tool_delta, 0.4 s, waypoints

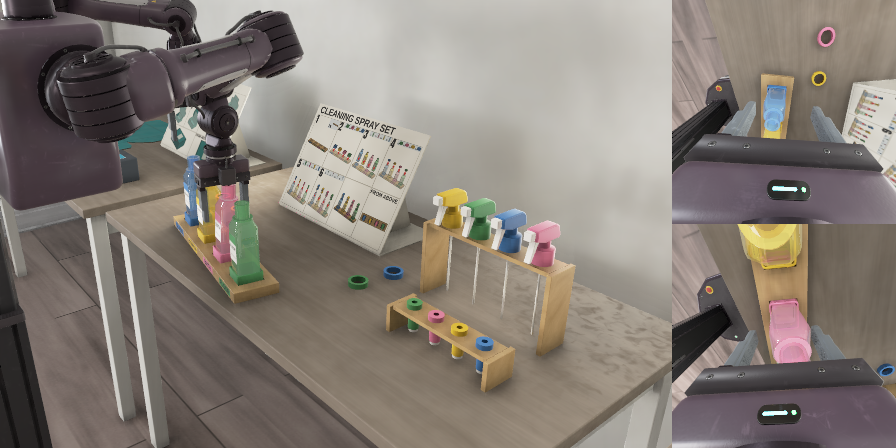R -245 549 1333, 0 100 0, 89 0 46, 77. L -360 442 1593, 0 100 0, 88 0 48, 80. Base. Camera 679, 0 40 92, 100 0 0

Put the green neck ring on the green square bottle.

R500500496500500500501 L500500500 B500500500
